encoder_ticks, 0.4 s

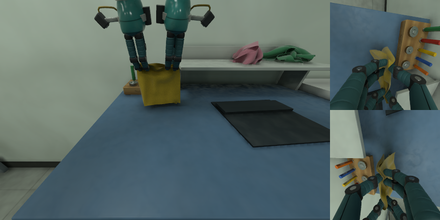R joints 100 37 -77 84 -98 79 69, 557 -19 996, 29 6 -95, -96 1 -29, 0, tips 0 -13 145, 12 4 145, -12 3 145. L joints 122 43 -113 89 -75 52 65, 558 67 993, 29 -6 -95, 96 -1 29, 0, tips 0 14 145, 12 -2 145, -12 -2 146. Torso joints 478. Base. Head 0 31. Camera 198 0 1055, 85 0 -52, 0 -100 0
3185,2472,1177,3009,928,2943,2837,0,0,-13,145,12,4,145,-12,3,145,3436,2535,762,3066,1196,2644,2783,0,0,14,145,12,-2,145,-12,-2,146,478,0,0,2048,2048,2406

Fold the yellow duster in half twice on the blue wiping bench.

3164,2506,1153,3150,837,2918,2956,0,0,1,139,12,-4,141,-12,-4,142,3469,2547,708,3200,1056,2569,2959,1,0,1,139,12,6,141,-12,10,141,479,0,0,2048,2048,2404
